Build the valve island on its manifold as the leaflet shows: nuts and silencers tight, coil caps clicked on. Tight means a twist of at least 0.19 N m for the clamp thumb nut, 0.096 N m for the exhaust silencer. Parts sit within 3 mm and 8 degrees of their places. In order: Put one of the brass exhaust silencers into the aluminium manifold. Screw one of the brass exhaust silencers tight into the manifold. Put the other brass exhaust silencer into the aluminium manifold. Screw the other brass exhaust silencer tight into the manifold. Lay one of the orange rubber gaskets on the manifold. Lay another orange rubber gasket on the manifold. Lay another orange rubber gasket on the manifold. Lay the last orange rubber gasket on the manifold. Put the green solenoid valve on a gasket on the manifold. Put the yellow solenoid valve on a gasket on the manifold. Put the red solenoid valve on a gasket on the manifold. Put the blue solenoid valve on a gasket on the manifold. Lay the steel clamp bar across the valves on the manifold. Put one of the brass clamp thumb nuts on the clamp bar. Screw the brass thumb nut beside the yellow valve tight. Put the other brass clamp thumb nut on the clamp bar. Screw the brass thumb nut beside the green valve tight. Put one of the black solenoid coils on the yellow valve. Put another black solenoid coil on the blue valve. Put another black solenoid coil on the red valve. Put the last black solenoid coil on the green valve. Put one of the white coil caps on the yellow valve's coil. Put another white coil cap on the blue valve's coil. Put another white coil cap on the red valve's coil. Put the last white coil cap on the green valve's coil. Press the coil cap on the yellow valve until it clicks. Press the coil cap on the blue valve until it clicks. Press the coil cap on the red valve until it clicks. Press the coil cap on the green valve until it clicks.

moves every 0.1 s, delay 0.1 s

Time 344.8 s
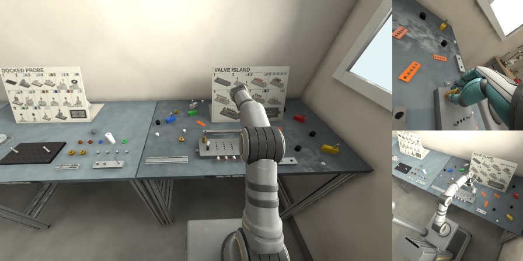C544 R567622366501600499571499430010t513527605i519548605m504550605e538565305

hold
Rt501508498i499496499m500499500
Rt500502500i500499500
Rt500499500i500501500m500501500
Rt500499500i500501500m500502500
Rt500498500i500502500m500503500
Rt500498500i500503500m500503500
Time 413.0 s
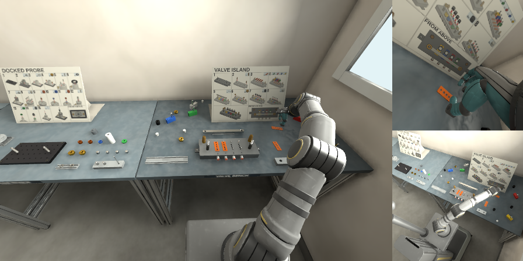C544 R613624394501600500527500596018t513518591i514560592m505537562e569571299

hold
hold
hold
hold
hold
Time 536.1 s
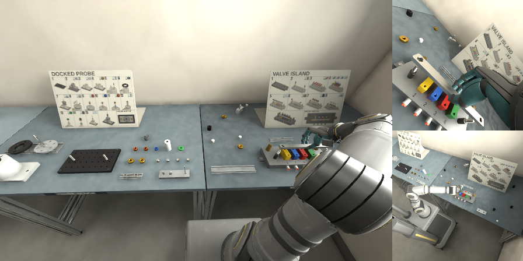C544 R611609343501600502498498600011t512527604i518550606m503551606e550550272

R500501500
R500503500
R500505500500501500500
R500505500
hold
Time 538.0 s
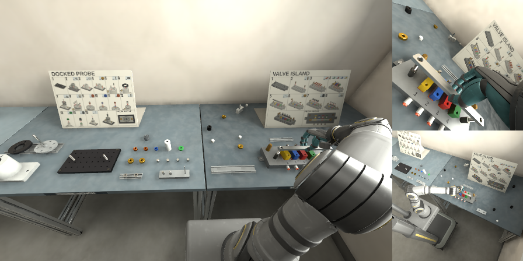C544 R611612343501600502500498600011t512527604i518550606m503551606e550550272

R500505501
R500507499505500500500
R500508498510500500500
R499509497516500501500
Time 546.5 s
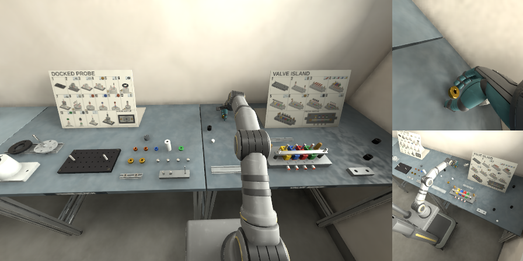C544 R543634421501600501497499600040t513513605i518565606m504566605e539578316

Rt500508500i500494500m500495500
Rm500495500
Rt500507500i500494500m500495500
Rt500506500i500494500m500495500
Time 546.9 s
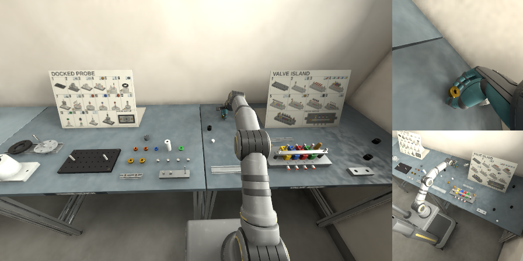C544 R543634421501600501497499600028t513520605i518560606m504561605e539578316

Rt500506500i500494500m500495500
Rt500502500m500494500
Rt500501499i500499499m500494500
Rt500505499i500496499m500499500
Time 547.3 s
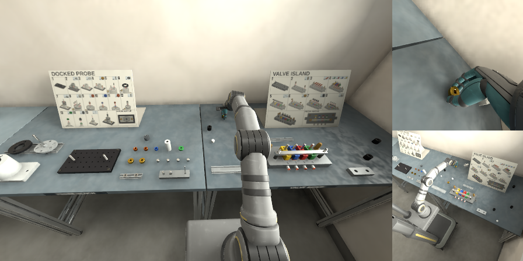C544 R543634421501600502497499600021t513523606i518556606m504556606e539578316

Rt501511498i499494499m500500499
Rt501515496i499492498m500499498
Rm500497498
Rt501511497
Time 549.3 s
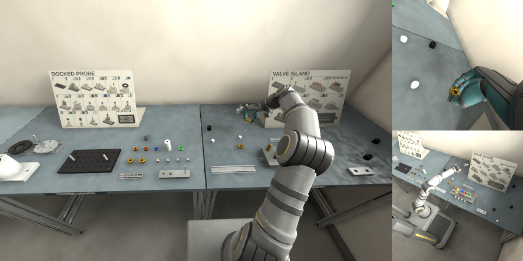C544 R570619391500600502434498575018t512525605i518555606m503556605e561566300

hold
R502501498t502510497i499493498m501497499
R501500500499500500500
hold
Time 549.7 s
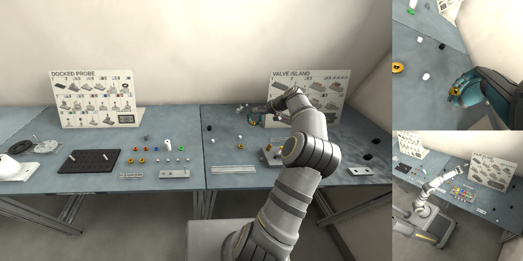C544 R573619388499600502428498569018t512525605i518555606m503555605e564567299

hold
R500500500 B499501500
B492503500
B481506500
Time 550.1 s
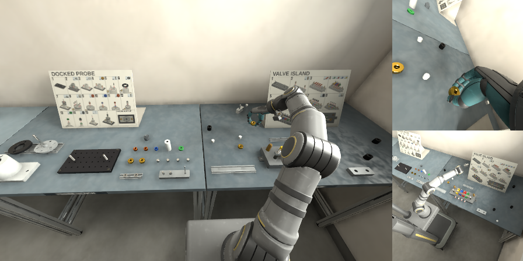C544 R573619388499600502428498570019t513525605i517555606m504555605e564567299

B473507500
B477506500
hold
hold
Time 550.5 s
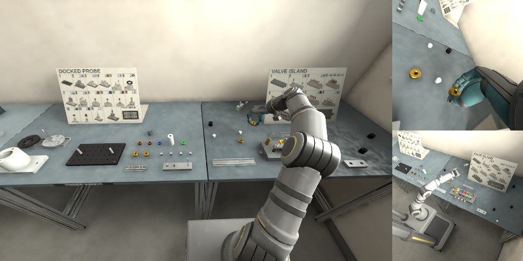C544 R573619388499600502428498570019t513525605i517555606m504555605e564567300

hold
hold
hold
hold
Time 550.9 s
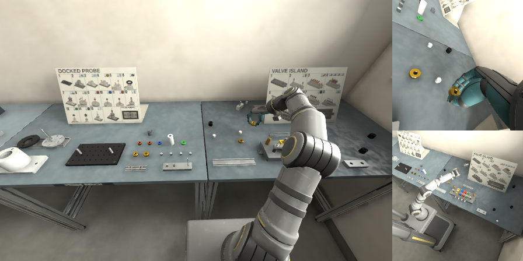C544 R573619388499600502428498570019t513525605i517555606m504555605e564567299

R506492487500492500500
R512485473500483500500
R519479459500475500500
R522480452500470500500t501511497i500492498m500497499
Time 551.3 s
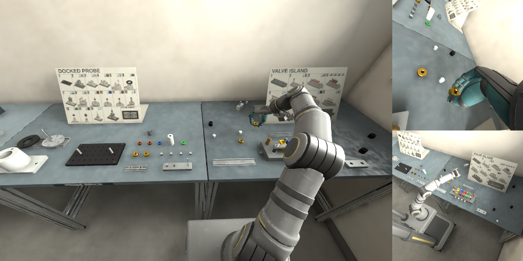C544 R575616383499600502421498561019t513525605i517555606m504555605e564566298

R524482447499467500500t501512497i500491498
R525485446499466500500t501513496i500490497m500496498
R524490447499467500500
R521495451499470501500m500496499
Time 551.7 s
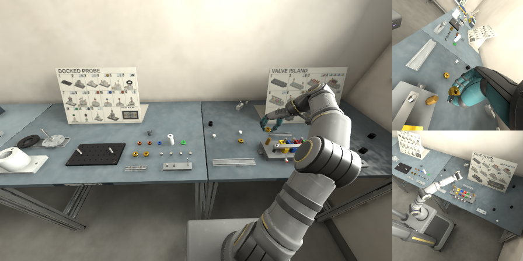C544 R582611365499600502404499529018t512525605i518555606m503555605e568565294

R516499460499476501500
R512501470499482501500
R507502482499489500500
hold
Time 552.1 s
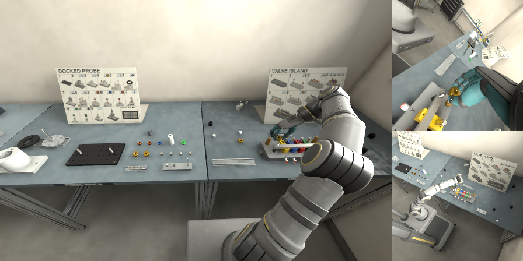C544 R588610352498600501400498502018t512525605i518555606m503555605e570564290

Rt502510498i499494498m500497499
hold
hold
hold
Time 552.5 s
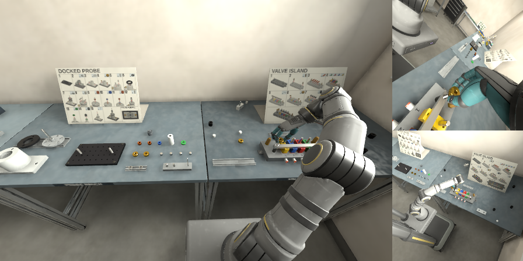C544 R588611351498600501400498499018t512524605i518555605m503555605e570564290

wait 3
R500500499
R500501499
R500502499
R500504500
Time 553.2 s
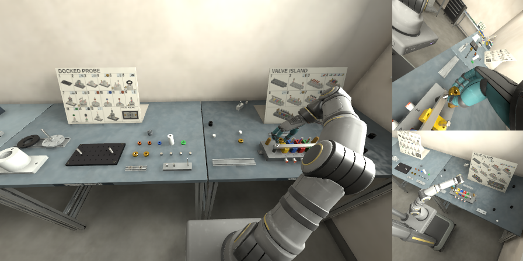C544 R588611350498600501400498499018t512524605i518555605m503555605e570564290

R500505500
R500507500
R500509500
R500510500
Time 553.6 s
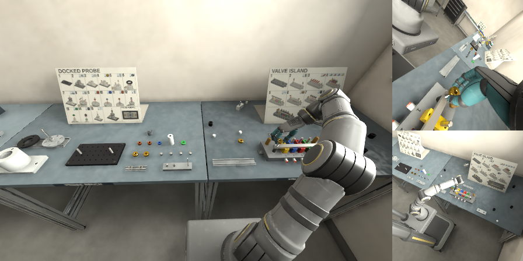C544 R588612350498600501400498499018t512524605i518555605m503555605e570564290

R500510500
R500509500
R500506500
R500504500
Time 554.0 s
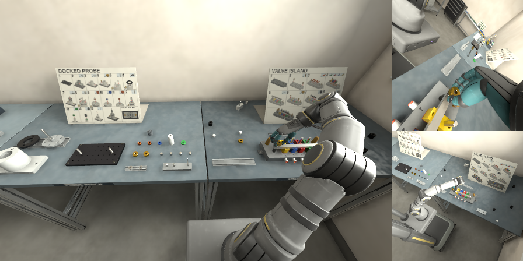C544 R588616350498600501400498499018t512524605i518555605m503555605e571564290

Rt502513497i499493499
Rt502514496i499492498
Rm501497499
hold
Ri500492498
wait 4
R500501500500523500500
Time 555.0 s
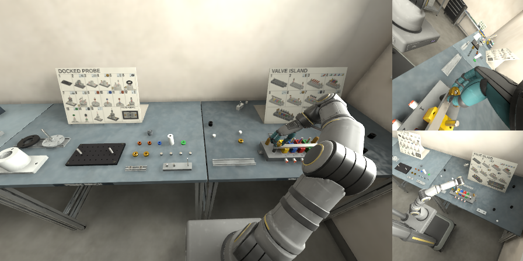C544 R588616350498600501400498499018t513524605i518554606m504555605e571564290

R499501500500546500500
R499501500500565500500
R499501501500571500500
R499501501500573500500
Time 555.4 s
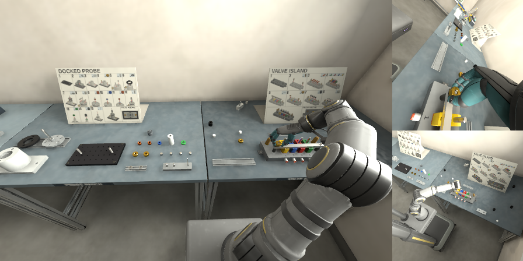C544 R588617351499600501412498547018t512524605i518554606m504555605e566558283

R499501501500573500500
R500501501500572500500
R500501501500571500500
R501501501500567500500
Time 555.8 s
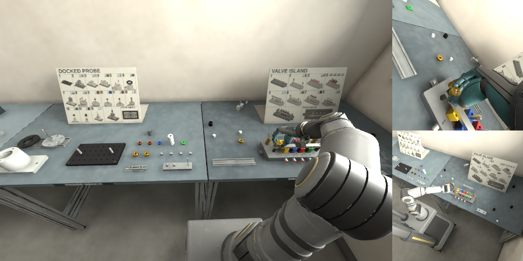C544 R589617351500600501476499597018t512524605i518554606m504555605e550550271

R501501500500562499500
R501501501501557499500
R501501501501554499500
R501501501501552499500
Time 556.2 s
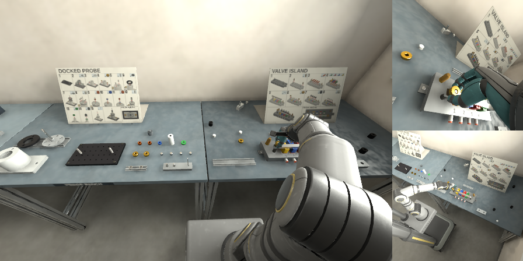C544 R590617351501600500546499589018t513525605i518555606m504556605e538548264

R501501501500554499500
R501501501499557499500
R502500501499562499500
R502500501500567499500e546508534
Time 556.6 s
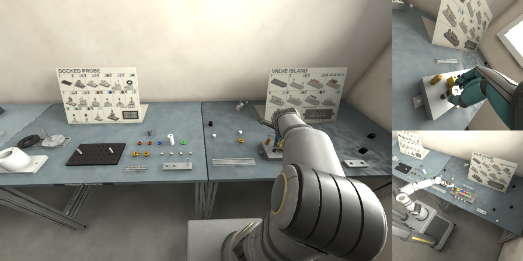C544 R590617351500600500589500545018t513526605i518556606m504556605e537548266

R503500501500571498500
R503500500500573498500
R503501500499573499500
R502501499498573499500
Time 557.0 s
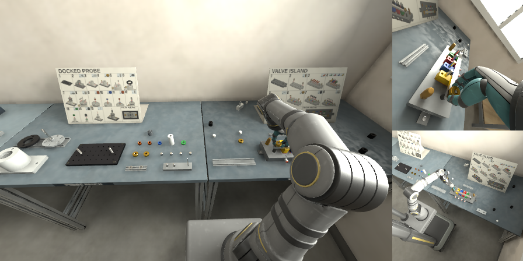C544 R590617350500600500594500466018t513525605i518555606m504555605e553552278

R502501499498564500500
R501501499498542499500
hold
R500500499499507500500
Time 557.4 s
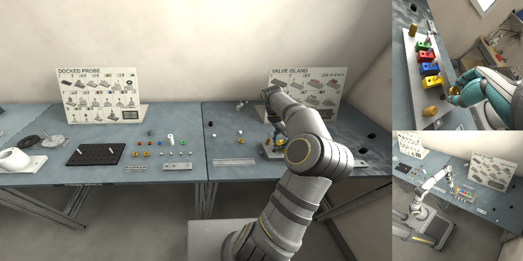C544 R590617350501600499554499416018t512524605i518554606m504555605e561562293

hold
R501500499
Rt502512497i499493498m500497499
Rt501505499i500497499m500499499
Rt500499500i500501500m500501500
Rt500499500
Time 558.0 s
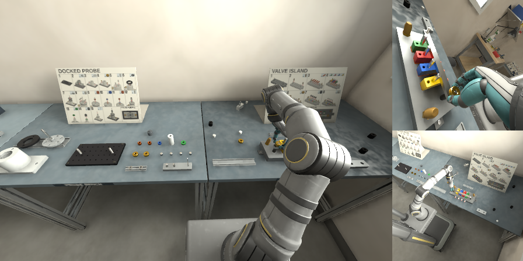C544 R590617350500600498551499414021t512522605i518555606m504556605e562563295

Rt500499500i500502500m500502500
Rt500499500i500503500m500503500
R500500500t500496499i500505500m500505500
Rt501493499i500507500m500507500
Rm500504500
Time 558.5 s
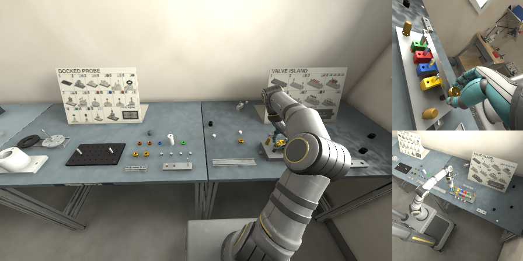C544 R590617350500600498551498414027t512520605i518559606m504559605e562563295

Rt500497500i499502500
R500500500500498500500
R500500500500481500500t500501500e497492488
R501500500500459500500
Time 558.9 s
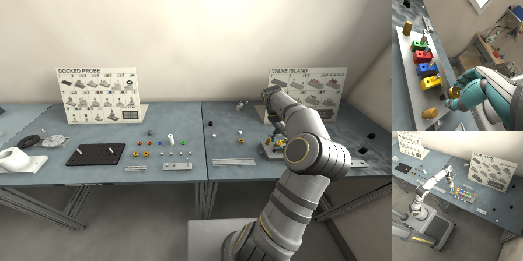C544 R590617350500600498552498415035t513515605i518562606m504562605e562563295

R501499500500440500500
R500498500500431500500
R499498501500428500500
R499499500500428499500
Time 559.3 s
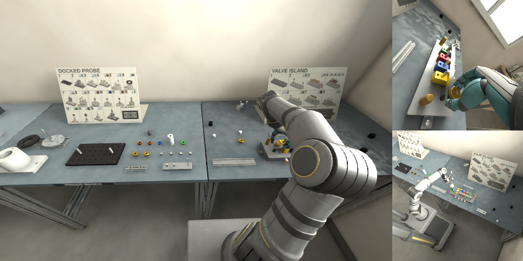C544 R591617350501600499594499465034t513516604i517562606m504562605e556555284

R498500500500430500500
R498500500500433500500
R499499501501438500500
R501498501502443500500
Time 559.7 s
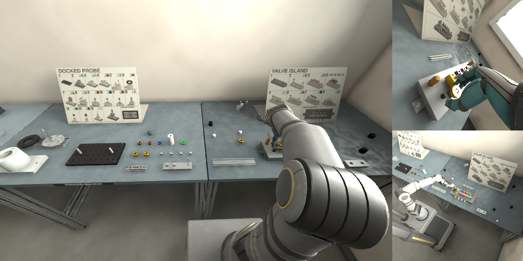C544 R590617351501600498590500544034t513516604i517562606m504562605e540548269

R502497501502447500500
R502498501502448500500
R502498501502448500500
R502498502502446501500
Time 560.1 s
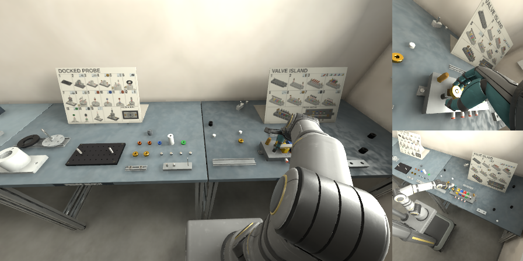C544 R589617351502600500547499588034t513516604i517562606m504562605e536548264

R501498502501440501500
R500499502501434501500
R500499502501430501500
R500499501501428501500
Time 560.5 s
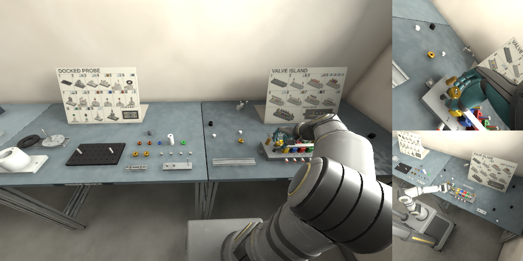C544 R589617351501600501480499598034t513516604i517562606m504562605e545549268

R501499500500427501500e554522534
R501499499500427501500
R501499499499427502500
R501500499499432502500
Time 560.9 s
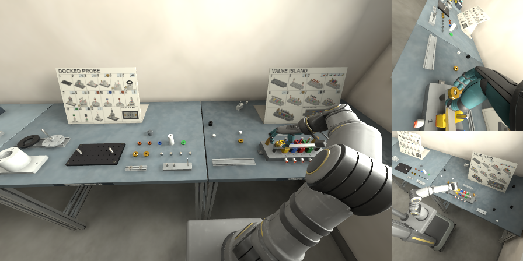C544 R588617351500600502414499550034t513516604i517562606m504562605e561555279

R501500499499451501500
hold
hold
Rt500502500i500496499m500498500
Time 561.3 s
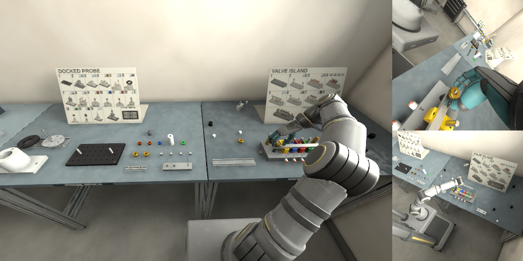C544 R588617350498600501400498500034t513516604i517562606m504562605e571564289

Rt500505500i500494499m500496500
Ri500494500m500496500
Rt500504500m500496500
Rt500504500i500496500m500496500
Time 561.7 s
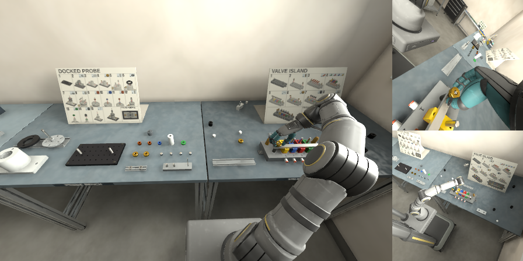C544 R588617350498600501400498500025t513520604i517557605m504559605e571564289

Rt500504500i500495500m500496500
Rt500504500i500494500m500496500
Rt500499500i501500500m500495500
Rt500503499i500497499m500500499
Rt500507498i500495498m500499499
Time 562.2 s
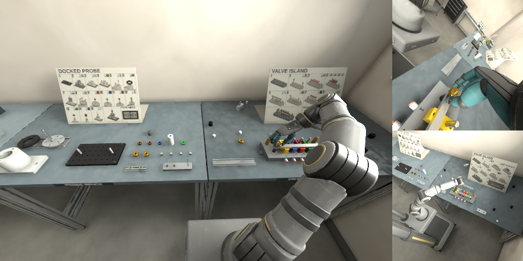C544 R588616350498600501400498500021t513521605i518554606m504554605e571564289

R500500501500503500500t501509498i499494498
R499500501500522500500
R499500501500545500500m500498499
R499499501500563500500
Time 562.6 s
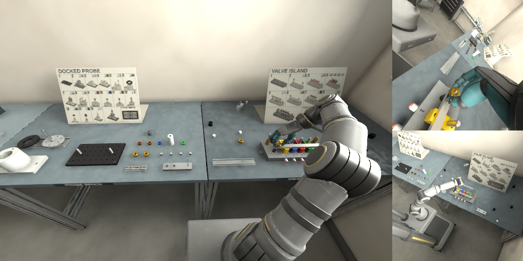C544 R588617350498600501401498512019t513523604i518554605m504555605e570564288

R499499501500570500500i500494498
R500499502500572500500t500509498i500493498m500498500
R501500502501572500500t501511497
R501500501501572500500
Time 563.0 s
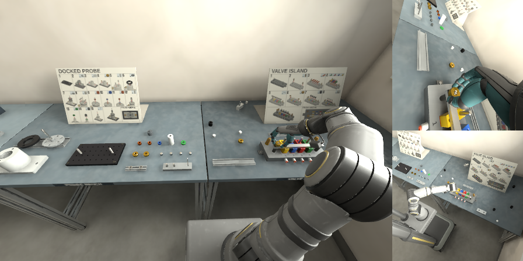C544 R588617351499600501439499579019t513522604i518553605m504554605e559553277

R502500501501571500500i499493498
R502500501500567500500m500498499
R502500501500562499500
R502500501500557499500
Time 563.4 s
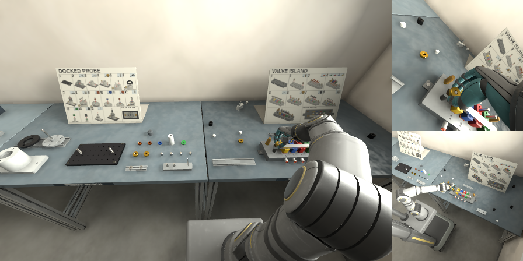C544 R589617351500600501515499599018t513524604i518554605m503555605e543548267

R501500501501554499500
R502500501501552500500
R502500501500554500500
R502500501499557500500
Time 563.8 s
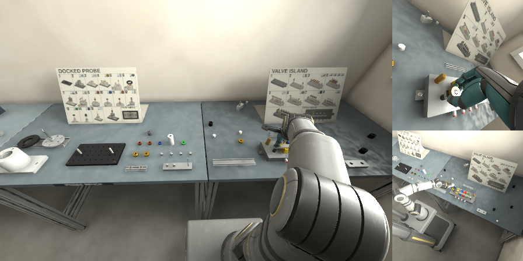C544 R590617351501600501570499571018t513524604i518554605m503555605e536548264

R502500500499562499500
R503499500500567498500e545509532
R503499499500571498500
R503499499500573498500
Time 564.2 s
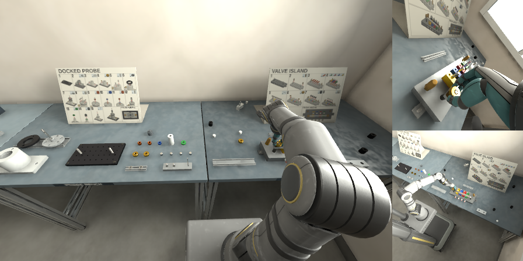C544 R590617351501600500600499498018t513524604i518554605m503555605e548550274

R502500498499573499500
R501500498499573500500
R501500498498564500500e526532546
R500500498498543500500
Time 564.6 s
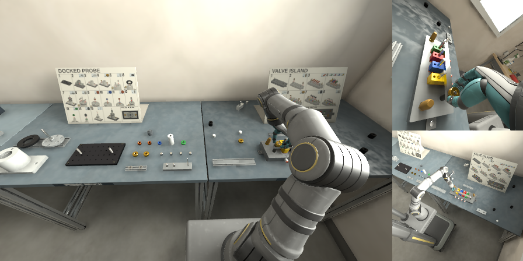C544 R590616350500600500572500431019t513523604i518553605m503554605e559557287

R500500499
R500500499
hold
hold
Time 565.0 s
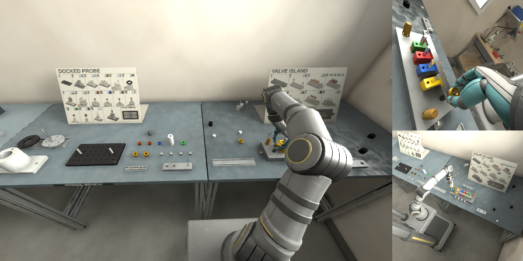C544 R590617349501600498551498414019t513523604i518553605m503554605e563563294

Rt501507499i500496499m500499500
Rt500501500i500499500m500499500
Rt500499500i500501500m500501500
Rt500499500i500502500m500502500
Rt500498500i500503500m500503500
Rt500498500i500503500m500504500
Rt500495500i500507500m500506500
hold
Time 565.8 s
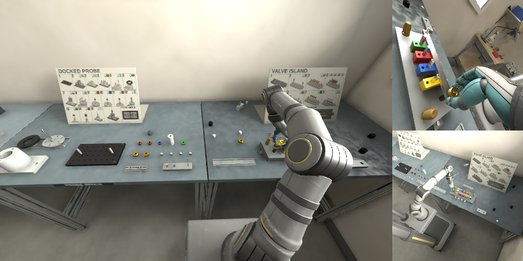C544 R590617349500600498551498414025t513519605i518556605m503557605e563563295

Rt500498500
hold
R500500500500491500500m500501501
R500500501500470500500
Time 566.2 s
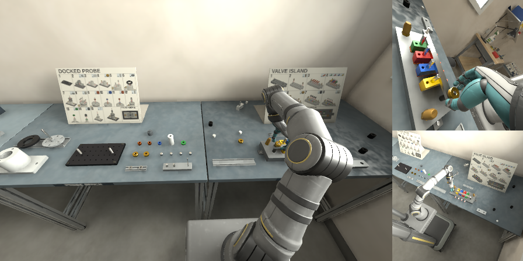C544 R590617349500600498551498414033t513516605i518562605m503561605e563563295

R500499501501448500500
R500498501501434500500
R500498500500429500500
R499499500500428499500
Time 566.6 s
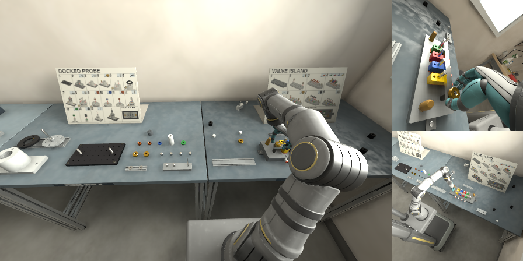C544 R590617350500600499585499447033t513516605i518562605m503562606e558556285

R498500500500429500500
R498501500500431500500
R499500500500434500500
R501499501501439500500
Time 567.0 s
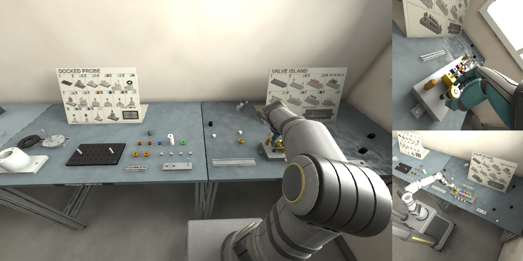C544 R590617351501600499596500526033t513516605i518562605m503562606e542548270

R502497501502444500500
R502497501502448500500
R502498501502448500500
R501499502502447500500
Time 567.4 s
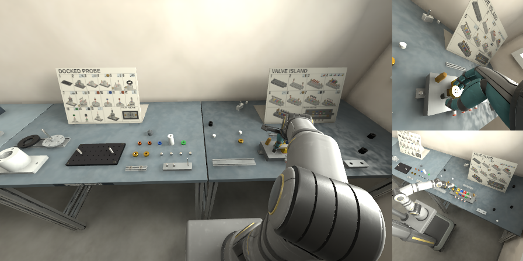C544 R589617351501600499558500581033t513516605i518562605m503562606e536548265

R501499502502443501500
R500499502501437501500
R500499501501431501500
R500499501501428501500
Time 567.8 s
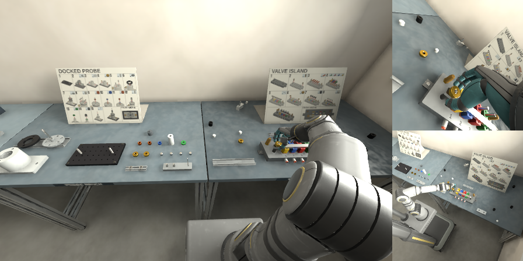C544 R589617351501600501498499600033t513516605i518562605m503562606e544548267

R500499501501427502500e555522533
R501500500500427502500
R501500499500427501500
R502500499499428501500
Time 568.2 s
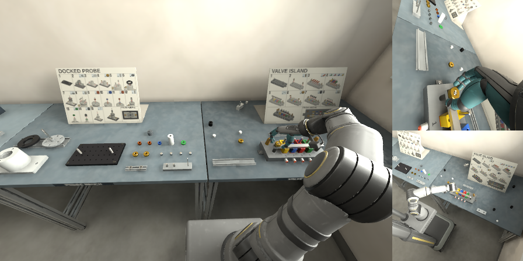C544 R588617351500600502425499566033t513516605i518562605m503562606e560554278

R501500499499442501500
R501500499499465501500
R500500499
Rt500501500i500499500m500499500
